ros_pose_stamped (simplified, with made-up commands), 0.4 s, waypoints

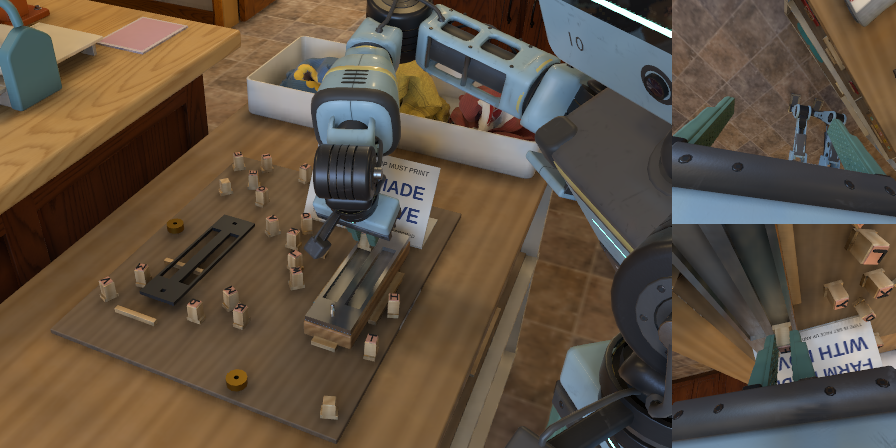R 371 -345 73, -28 -45 -85, 79 -61 6, 15. L 414 307 329, 0 0 -100, 0 -100 0, 110. Base. Camera 630 496 737, -20 -78 -59, -97 23 2
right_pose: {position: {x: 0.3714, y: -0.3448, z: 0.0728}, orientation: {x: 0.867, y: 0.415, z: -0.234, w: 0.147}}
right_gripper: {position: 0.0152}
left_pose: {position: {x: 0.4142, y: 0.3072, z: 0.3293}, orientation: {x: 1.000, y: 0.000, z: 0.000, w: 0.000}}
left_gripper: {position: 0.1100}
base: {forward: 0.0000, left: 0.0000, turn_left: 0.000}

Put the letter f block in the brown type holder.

right_pose: {position: {x: 0.3675, y: -0.3459, z: 0.0677}, orientation: {x: 0.865, y: 0.418, z: -0.241, w: 0.136}}
right_gripper: {position: 0.0093}
left_pose: {position: {x: 0.4143, y: 0.3072, z: 0.3292}, orientation: {x: 1.000, y: 0.000, z: 0.000, w: 0.000}}
base: {forward: -0.0001, left: 0.0000, turn_left: 0.000}
